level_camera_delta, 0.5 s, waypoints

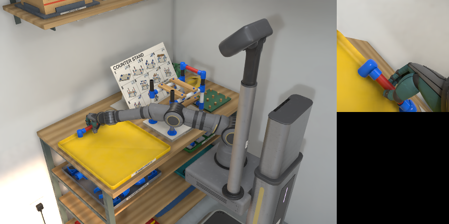R -398 1067 1429, -28 92 27, -67 -39 63, 16, tips 13 22 104, 18 50 105, 4 52 105. Base. Camera 1097, 0 57 82, 100 0 0

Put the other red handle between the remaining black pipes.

R500459498500500500484t501516495i500488496m500493497 B500500500
